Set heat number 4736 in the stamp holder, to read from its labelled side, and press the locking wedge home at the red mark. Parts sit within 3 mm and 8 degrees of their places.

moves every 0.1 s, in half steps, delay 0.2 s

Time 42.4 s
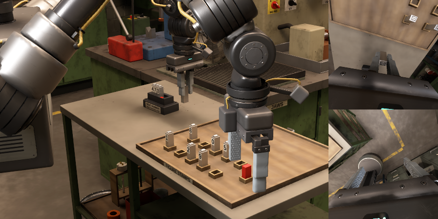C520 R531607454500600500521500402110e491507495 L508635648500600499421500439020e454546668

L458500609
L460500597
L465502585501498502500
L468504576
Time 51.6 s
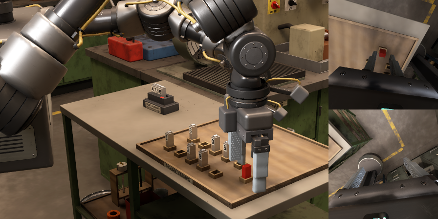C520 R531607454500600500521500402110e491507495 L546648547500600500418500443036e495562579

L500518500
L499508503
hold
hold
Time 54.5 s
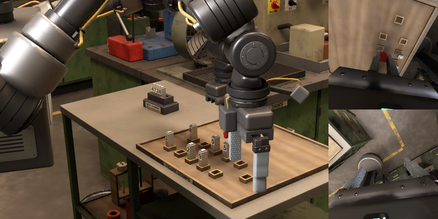C520 R531607454500600500521500402110e491507495 L534635579504600502419504442020e489546620

L453498614503496497500e449490601
L451498613e443492596
L451498613503498497500e438494594
L451496613503498497500e434498589
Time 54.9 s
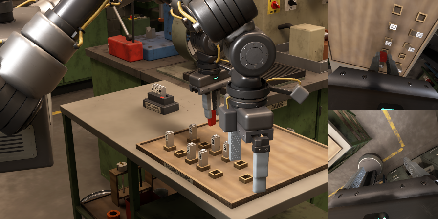C520 R531607454500600500521500402110e491507495 L525635601506600504420507441020e479544640

L451494615503498497500e429496584
L453494614503498497500
L454496616503498497500
L457496615503496497500
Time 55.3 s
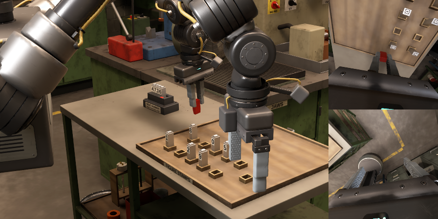C520 R531607454500600500521500402110e491507495 L516634624508600506421510440020e465543657

L459496614503496497500
L461498612505498496500e424506552
L458500610505498496500
L456502605503498497500
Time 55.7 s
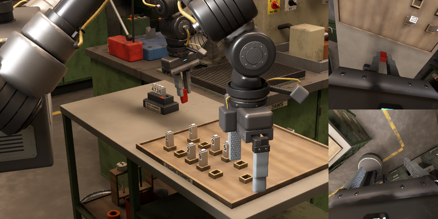C520 R531607454500600500521500402110e491507495 L507634646510599508422513439020e449546670

L456504596503498497500
L462504590503498497500
L467504580503498497500
L474506569503496497500e452514520
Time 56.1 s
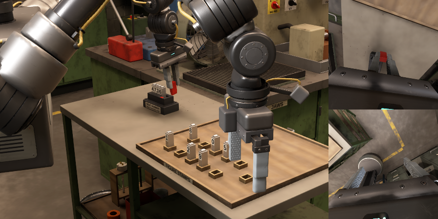C520 R531607454500600500521500402110e491507495 L499634666513599510423516438020e434549679

L480512555503498497500e464512514
L488522535e482512508
L494528519e493512504
L498524507
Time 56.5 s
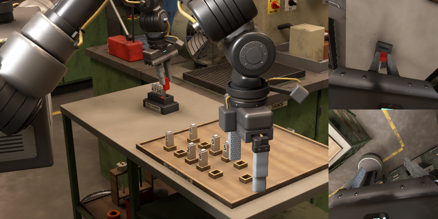C520 R531607454500600500521500402110e491507495 L494636679514598512424519437020e427552682

L501516502
L500508500
hold
hold
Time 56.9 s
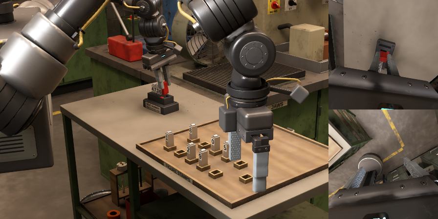C520 R531607454500600500521500402110e491507495 L494641681514598512424519437020e427554682

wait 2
L499502503
L499506503e497510503
L499510503e497520505
L501510502
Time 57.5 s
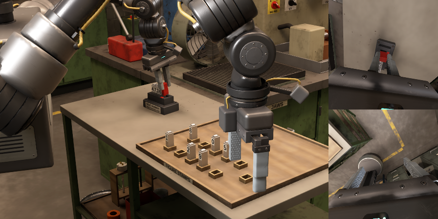C520 R531607454500600500521500402110e491507495 L494642681514598512424519437020e427554682

L497506499
L497502497
L497502497496500506500
L500506500489500512500
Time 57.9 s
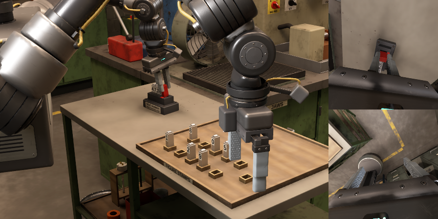C520 R531607454500600500521500402110e491507495 L494643682515598512424519437020e427557683

L503510501483500520500
L503514503483498520500
L503518501489498516500
L503520501492500509500
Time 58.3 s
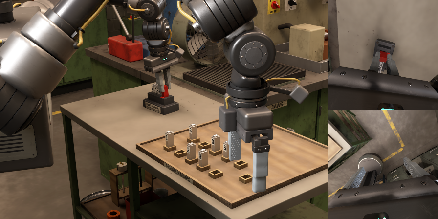C520 R531607454500600500521500402110e491507495 L494645682506600505423508436020e434556681

L503520501
L501518502
L498514501
L498514501
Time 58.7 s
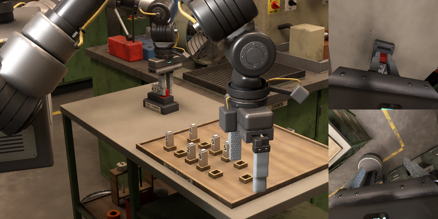C520 R531607454500600500521500402110e491507495 L495649682500600500423500436020e438558679

L500514500
R501500502
R501500502
hold
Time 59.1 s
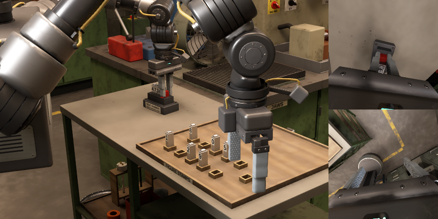C520 R531607454500600500521500402110e491507495 L495649682501600500423501436020e438558679

hold
L500508500
L499500498
L499498498
hold
L497498499
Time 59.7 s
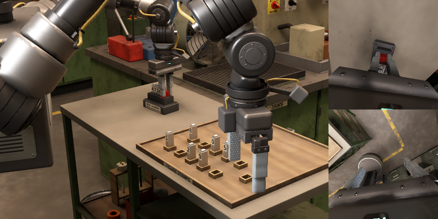C520 R531607454500600500521500402110e491507495 L495649682501600500423500436020e437558679

hold
R500500500
R500500500
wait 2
L499502498
L499506498
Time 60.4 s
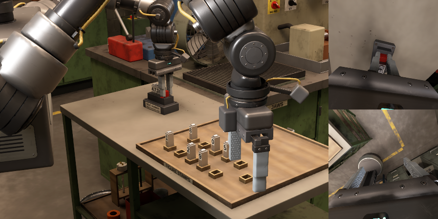C520 R531607454500600500521500402110e491507495 L495649682501600500423501436020e437558680

L499508498
hold
L497506499
L497504499499500503516
hold
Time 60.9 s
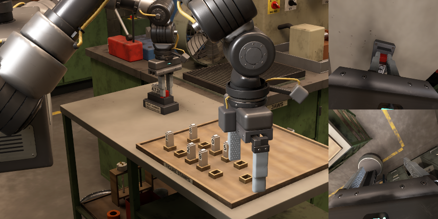C520 R531607454500600500521500402110e491507495 L495649682501600500423501436020e437558679

hold
hold
L500498500
hold
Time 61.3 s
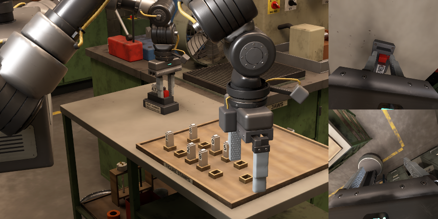C520 R531607454500600500521500402110e491507495 L494649682500600500423499436036e438558679

hold
L502484499
L502464499
L499434496
L494414494e482456497
L486408490e479456499
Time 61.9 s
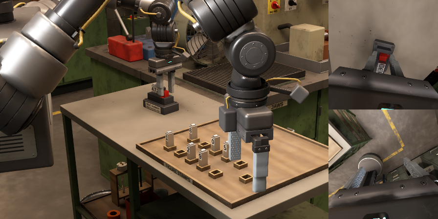C520 R531607454500600500521500402110e491507495 L495645682500600500423500436036e437556679

L479418486500500500500e474452498
L476432485e472452497
L476442485e473452494
L478452484e477462495
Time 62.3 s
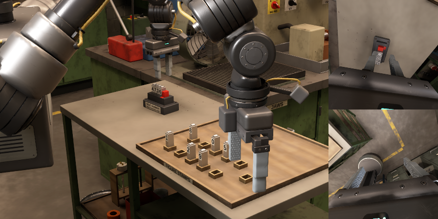C520 R531607454500600500521500402110e491507495 L492628680500600500423500436036e432546679

L482462485e482476497
L490476489e491484497
L494486494
hold
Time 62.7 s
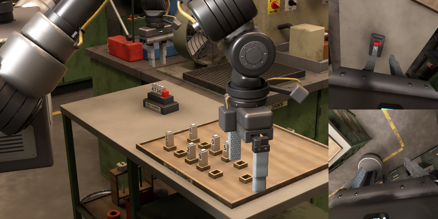C520 R531607454500600500521500402110e491507495 L488619677501600500423500436036e428541678

hold
hold
hold
hold
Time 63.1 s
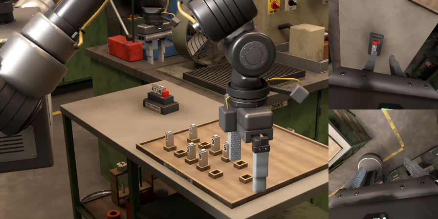C520 R531607454500600500521500402110e491507495 L487618677500600500423500436036e428540678

hold
hold
hold
hold
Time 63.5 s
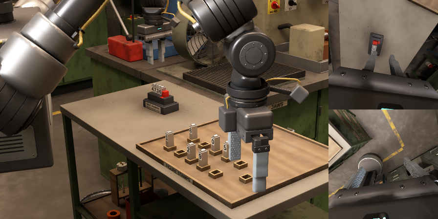C520 R531607454500600500521500402110e491507495 L487618677500600500423500436036e428540678

hold
hold
hold
hold
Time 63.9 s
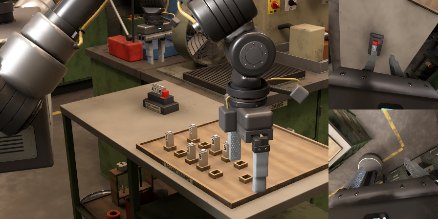C520 R531607454500600500521500402110e491507495 L487618677500600500423500436036e428540678

done
